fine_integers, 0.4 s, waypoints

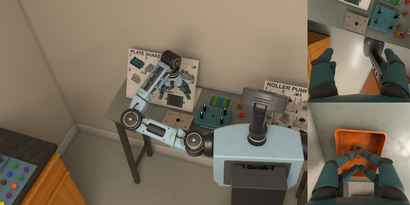R 420 -595 33, 0 0 -100, -98 20 0, 12, tips 19 -15 131, 19 13 131, -19 6 128, -19 -6 128. L 379 345 345, 0 0 -100, 0 -100 0, 112, tips 19 66 131, 19 -66 131, -19 -66 131, -19 66 131. Base. Camera -787 138 1638, 64 17 -75, 12 -98 -12
41975,-59483,3258,19832,-24301,21,1247,1870,-1537,13144,1857,1330,13116,-1857,586,12767,-1857,-615,12756,37894,34531,34509,-31412,-2,27,11170,1856,6611,13104,1857,-6612,13102,-1857,-6612,13102,-1857,6614,13101,0,0,0

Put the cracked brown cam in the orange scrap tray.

41981,-59418,3058,19837,-24316,62,0,1870,-437,12768,1857,-472,12332,-1857,-94,12425,-1857,53,12411,37884,34524,34508,-31424,-2,34,11170,1856,6611,13104,1857,-6612,13102,-1857,-6612,13102,-1857,6614,13101,8,8,2
